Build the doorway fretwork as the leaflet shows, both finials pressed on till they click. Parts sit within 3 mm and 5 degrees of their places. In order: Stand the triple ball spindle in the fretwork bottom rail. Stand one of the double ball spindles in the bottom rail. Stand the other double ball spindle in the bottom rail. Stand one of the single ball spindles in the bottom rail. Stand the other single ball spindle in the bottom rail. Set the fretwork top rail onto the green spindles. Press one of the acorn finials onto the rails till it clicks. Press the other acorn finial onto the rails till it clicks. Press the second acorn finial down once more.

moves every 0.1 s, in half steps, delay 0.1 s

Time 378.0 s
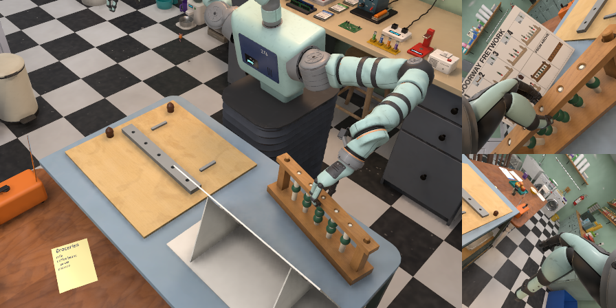C544 R419680615500600501424501435081t513490603i518589604m503590605e477651691 L566721437502600497586500551029t513482605i518440605m504440605e632672506

hold
L502496502
hold
hold
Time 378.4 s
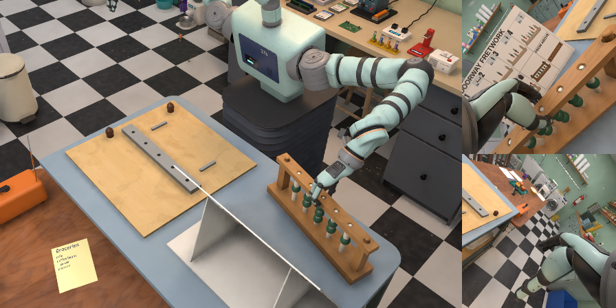C544 R419680615500600501424501435081t513490603i518589604m503590605e477651691 L566721437502600497586500551029t513482605i518440605m504440605e632672506

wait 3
L504498502t501490498i499507499m500504499
Lt500498500i500501500m500501500
Lt500501500i500499500m500499500
Lt500502500i500499500m500499500
Lt500502500i500499500m500499500
Lt500503500i500498500m500498500
Lt500507500i500494500m500494500
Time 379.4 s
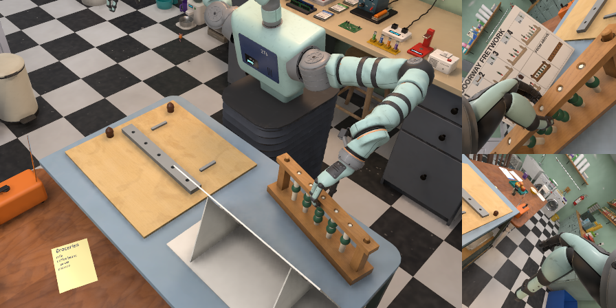C544 R419680615500600501424501435081t513490603i518589604m503590605e477651691 L567721437502600497586500551034t513483605i518437606m504437606e632672506

Lt500505499i500494499m500494499
Lt500503500i500497500m499497500
Lm499500500
Li500501500
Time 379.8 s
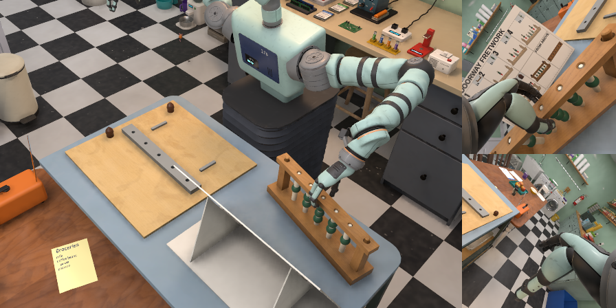C544 R419680615500600501424501435081t513490603i518589604m503590605e477651691 L567721437502600497586500551045t513489605i518432606m504432605e632672506

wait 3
L500484504t500498500i500501500m500501500
L498472504t500494499i500504499m500502499
L498466502t500498500i500502500m500501500
L498460502t500501500i500499500
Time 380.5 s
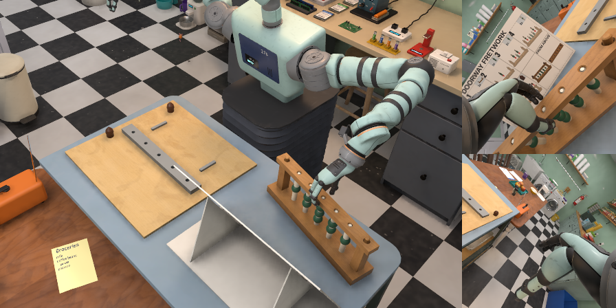C544 R419680615500600501424501435081t513490603i518589604m503590605e477651691 L566718437502600497586500551041t513487605i518434605m503433605e632672506

L494456504500502500500
L488454507
L479458511
L465466520500502500500
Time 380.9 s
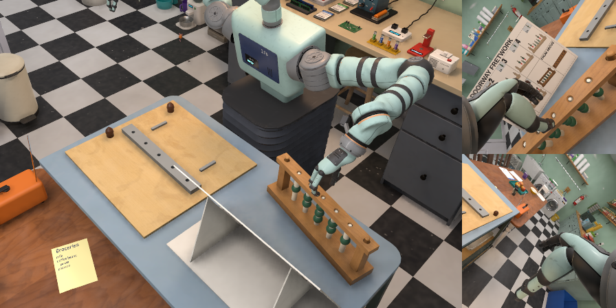C544 R419680615500600501424501435081t513490603i518589604m503590605e477651691 L565709438502600497586500551042t513488605i518433605m503433605e632671506

L453480528
L450494535500502500500
L446498539
L442498539500502502500
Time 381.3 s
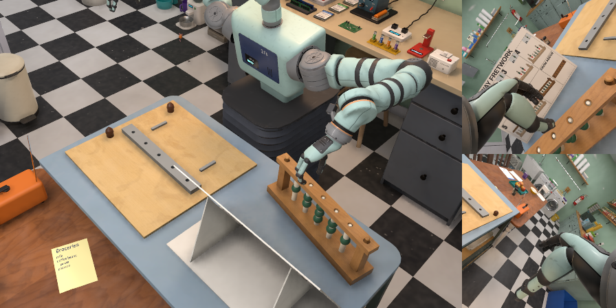C544 R419680615500600501424501435081t513490603i518589604m503590605e477651691 L555705443503600497587499550042t513488605i518433605m503433605e629671503

L438496539500504502500
L434494540
L434494540502502500500
L434496542
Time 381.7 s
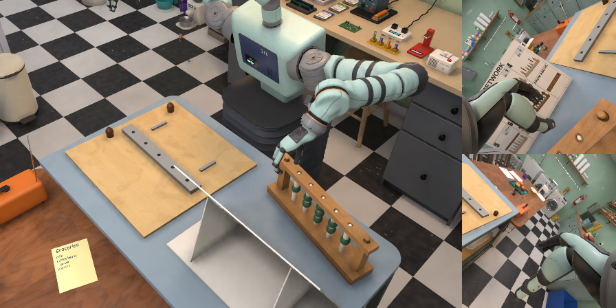C544 R419680615500600501424501435081t513490603i518589604m503590605e477651691 L541705452502600497588500548042t513488605i518433605m503433605e625672498

L432498544500504502500
L430500546
L426502548500502502500
L423502550500504502500
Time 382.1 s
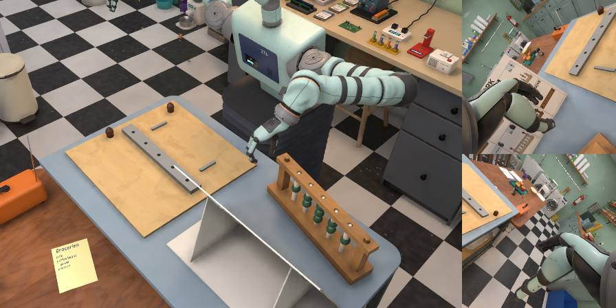C544 R419680615500600501424501435081t513490603i518589604m503590605e477651691 L526705461502600497589499547042t513488605i518433605m503433605e616674490

L421502550e428512460
L423502550502502500500e424504466
L423498550502504500500e420510468
L423498552500504502500e417508474
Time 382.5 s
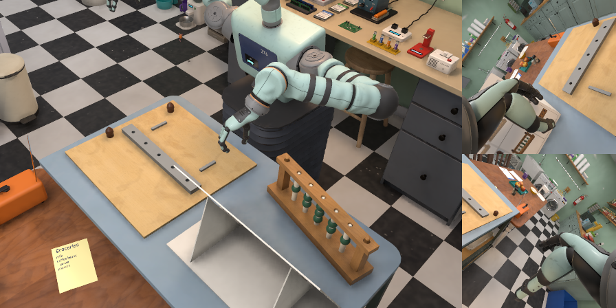C544 R419680615500600501424501435081t513490603i518589604m503590605e477651691 L508706472502600498589499545042t513488605i518433605m503433605e601677481

L423500552e413506481
L421500552500502502500
L419506550500504502500
L418510548500504502500
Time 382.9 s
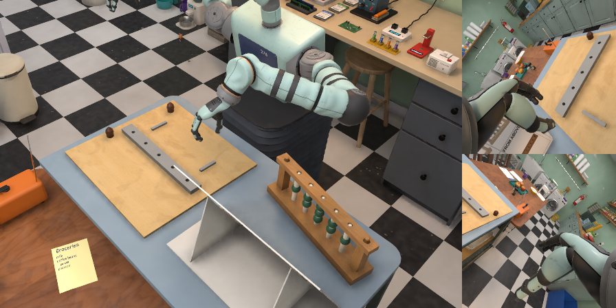C544 R419680615500600501424501435081t513490603i518589604m503590605e477651691 L490707483502600498590499543042t513488605i518433605m503433605e581678477

L422512544500504502500
L424512542
L424510544500502502500
L422508548500504502500
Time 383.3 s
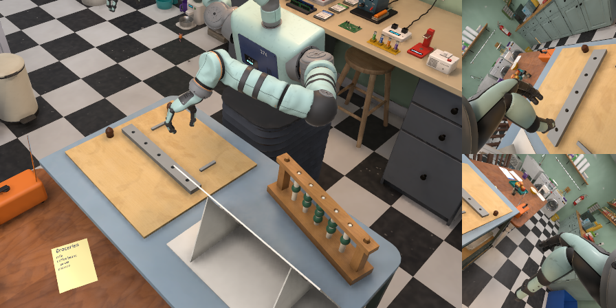C544 R419680615500600501424501435081t513490603i518589604m503590605e477651691 L472710493502600498591499541042t513488605i518433605m503433605e561680478

L422510548
L422512546500502502500
L424512542500504502500
L428510540
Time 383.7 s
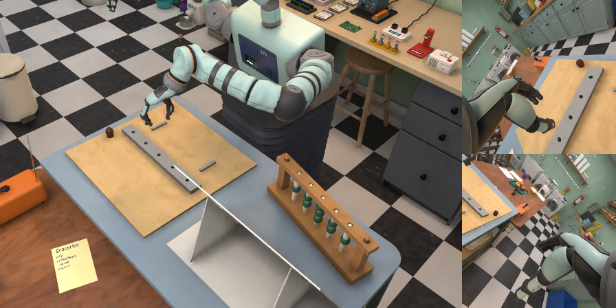C544 R419680615500600501424501435081t513490603i518589604m503590605e477651691 L454713504502600499592499539042t513488605i518433605m503433605e543681484

L434510538500502504500
L436512537500502504500
L438512535500502504500
L438510533500504502500
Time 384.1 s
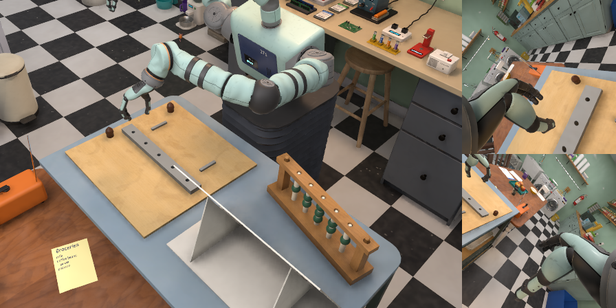C544 R419680615500600501424501435081t513490603i518589604m503590605e477651691 L438716513502600499593499537042t513488605i518433605m503433605e527683494

L440508531
L444506531500502502500
L445504529500502504500
L449508525500502504500
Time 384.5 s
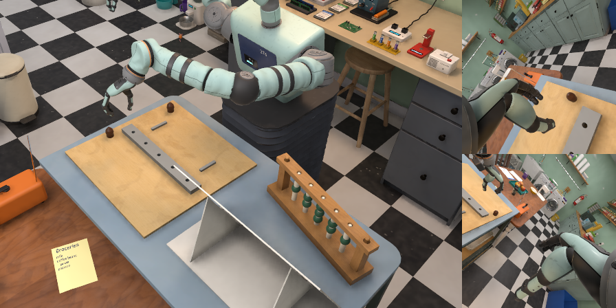C544 R419680615500600501424501435081t513490603i518589604m503590605e477651691 L424718521502600499594498535042t513488605i518433605m503433605e515685507

L455518520
L463528516500502502500
L477534511
L490538505
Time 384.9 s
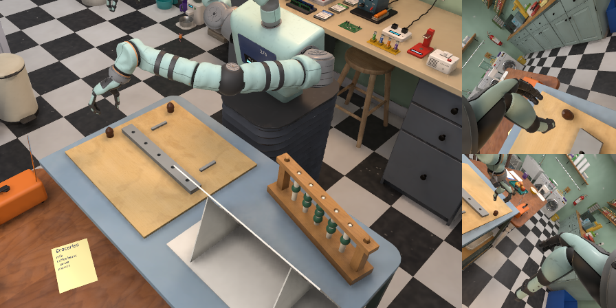C544 R419680615500600501424501435081t513490603i518589604m503590605e477651691 L413722527501600500594499534042t513488605i518433605m503433605e507688521

L500538498500502502500
L504534498
L504528500
L504524502
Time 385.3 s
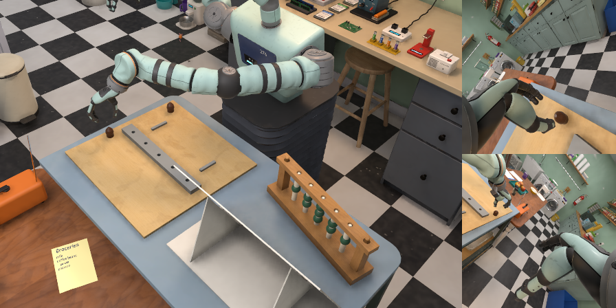C544 R419680615500600501424501435081t513490603i518589604m503590605e477651691 L411731527501600500595499533042t513488605i518433605m503433605e506693522

L504514502500500502500
hold
hold
hold
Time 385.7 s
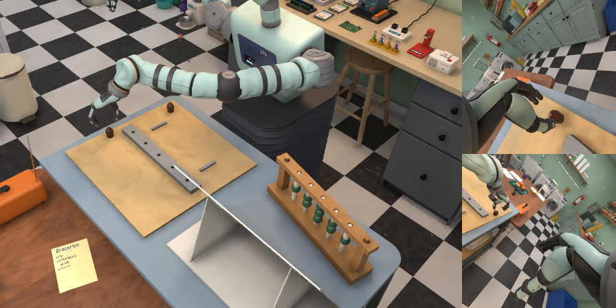C544 R419680615500600500424501435081t513490603i518589604m503590605e477651691 L411735528500600500595500533042t513488605i518433605m503433605e507695521

hold
hold
L506496498
L508496498
hold
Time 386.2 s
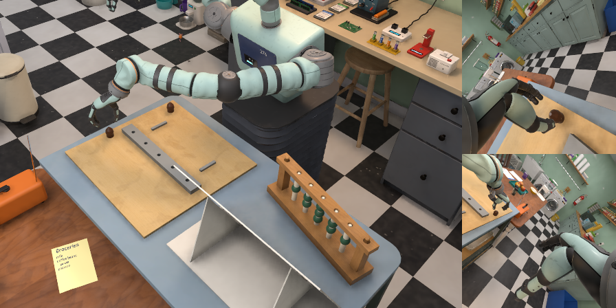C544 R419680615500600501424501435081t513490603i518589604m503590605e477651691 L411735527500600500595500533042t513488605i518433605m503433605e507695521

hold
hold
L504502500t500496500i500504500m500504500
L504510500i500502500m500501500
L506516502t500491499i500505500m500503499
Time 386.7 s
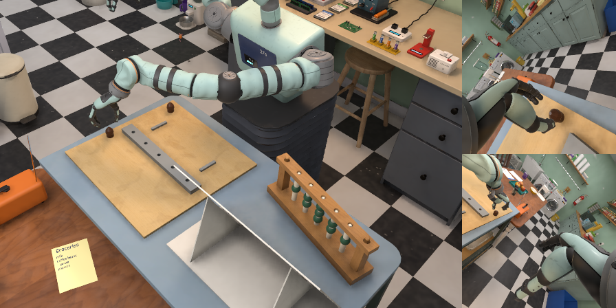C544 R419680615500600501424501435081t513490603i518589604m503590605e477651691 L411736527500600500595500533040t513487605i518434605m503434605e507696520

L508518502t500499500i500501500m500501500
L508520500t500494499i500504500m500504500
L506522500t500502500i500501500m500501500
L504518500
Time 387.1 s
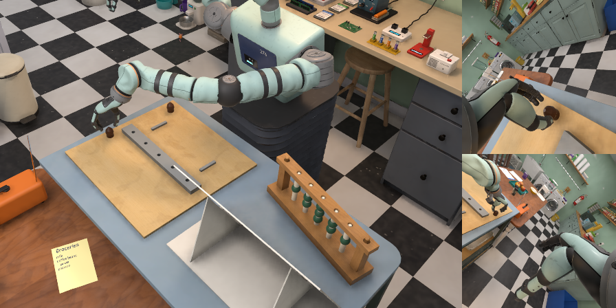C544 R419680615500600501424501435081t513490603i518589604m503590605e477651691 L412740527500600500595500533032t513482604i518438605m503437605e507698519

L504512500i500499500e498502506
hold
hold
L506498500
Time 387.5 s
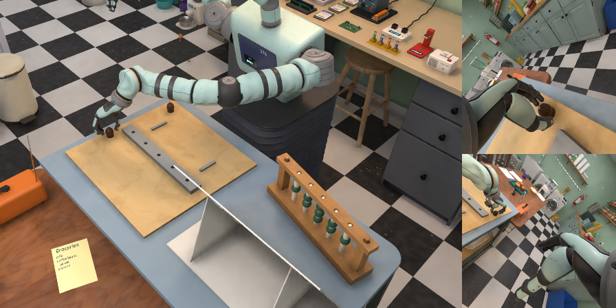C544 R419680615500600501424501435081t513490603i518589604m503590605e477651691 L412744527500600500595500533033t513483604i518438605m503438605e507699519

hold
hold
Lt500498500i500502500m500502500
Lt500495500i500504500m500508500
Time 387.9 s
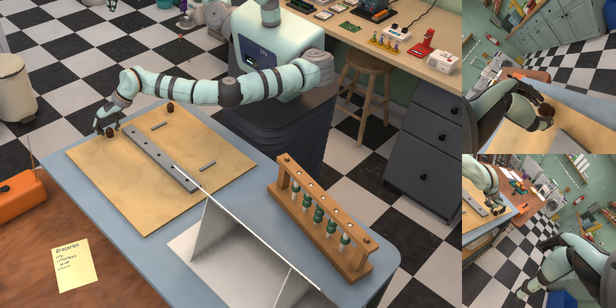C544 R419680615500600501424501435081t513490603i518589604m503590605e477651691 L412744527500600500595500533033t513483604i518438605m503438605e508699519

Li500504500m500509500
Lt500496500i500504500m500505500
Lt500497500i500504500m500503500
Lt500497500i500504500m500502500
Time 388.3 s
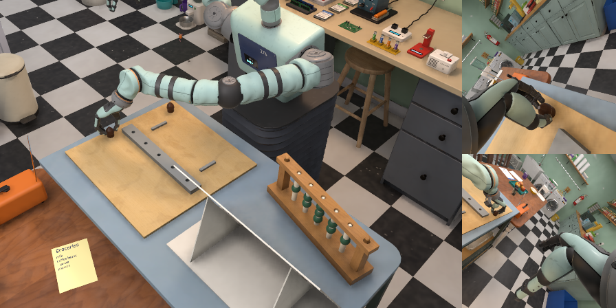C544 R419680615500600501424501435081t513490603i518589604m503590605e477651691 L412744527500600500595500533022t513479604i518443605m503445605e508699519

Lt499500500i499500500m500501500
Lt500496499i500502499m500501499
Lt500495499
Lt500494499i500503499m500502499
hold
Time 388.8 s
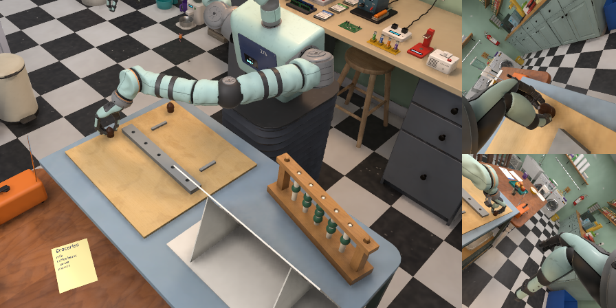C544 R419680615500600501424501435081t513490603i518589604m503590605e477651691 L412744527500600500595500533020t513478604i518444605m503446605e507699519

hold
hold
hold
L504484500
L504472500
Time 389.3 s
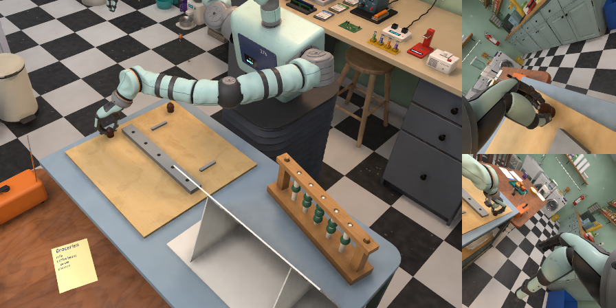C544 R419680615500600501424501435081t513490603i518589604m503590605e477651691 L412744527500600500595500533019t513477604i518444605m503446605e508699519

L504466500500498500500
L504462502
L502456502500498500500
L502452502500498500500
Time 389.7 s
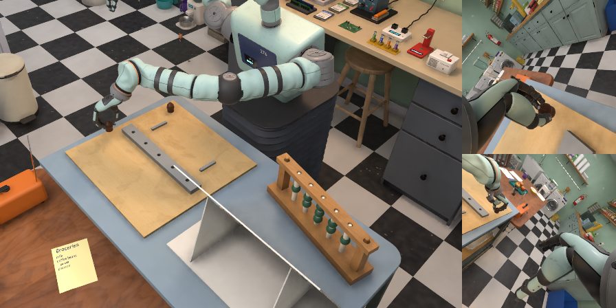C544 R419680615500600501424501435081t513490603i518589604m503590605e477651691 L412737527500600500594500534019t513477604i518444605m503446605e507696519

L504448500500496500500
L508444498
L514442495500498500500
L524440491500496500500
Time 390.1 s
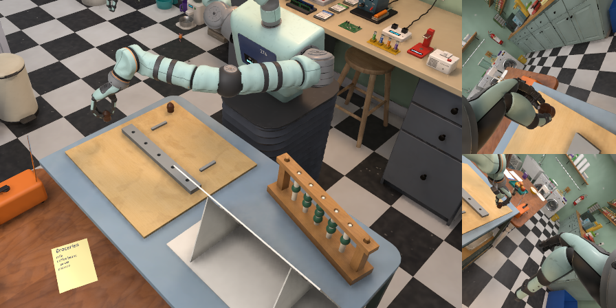C544 R419680615500600501424501435081t513490603i518589604m503590605e477651691 L412725527500600500593500536019t513477604i518444605m503446605e507690521

L539446484500496500500
L551454477500496500500
L559468471500496500500e539480442
L562480467500496500500
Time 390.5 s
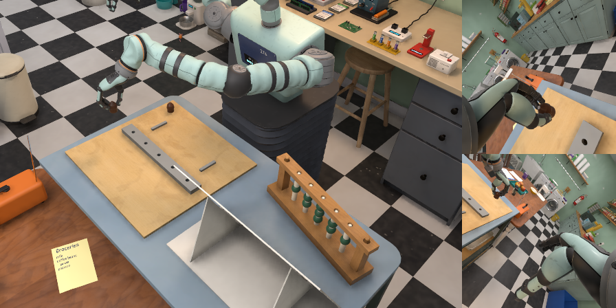C544 R419680615500600500424501435081t513490603i518589604m503590605e477651691 L421715523500600500592500539019t513477604i518444605m503446605e512685513

L566482464502496500500
L570480462502496498500
L574482460500496498500
L578484458500494498500
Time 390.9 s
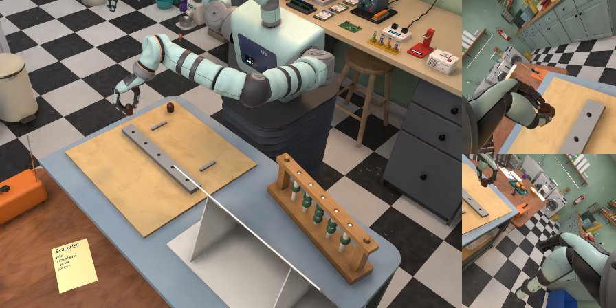C544 R419680615500600500424501435081t513490603i518589604m503590605e477651691 L435711515499600500591501542019t513477604i518444605m503446605e523681499

L580486458502494498500
L580486456502496498500
L578484456502496498500
L578482456500494498500
